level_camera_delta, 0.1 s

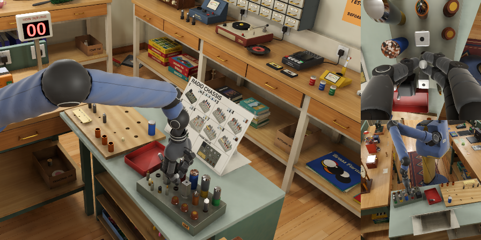R 56 1010 1206, 5 100 4, -78 7 -62, 4, tips 0 -13 176, 15 13 178, -15 13 178. Base. Camera 1127, 3 53 85, 100 -6 0

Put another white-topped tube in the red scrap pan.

R497467504500500500496t500509497i500492497m500492497
